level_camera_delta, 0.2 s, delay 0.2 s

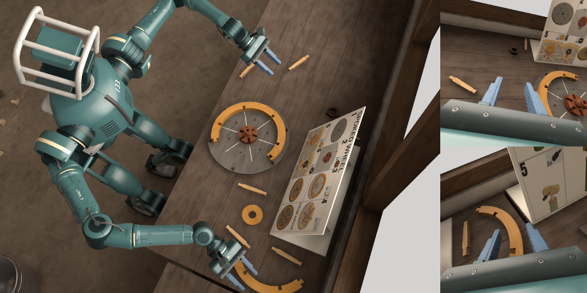R -66 1224 128, 59 58 -57, -69 -1 -73, 50. L 60 1143 867, 68 58 -45, -55 0 -83, 46. Base. Camera 2081, -11 90 43, 99 12 0

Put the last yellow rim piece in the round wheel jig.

R501506500500500500500 L500500500 B500500500
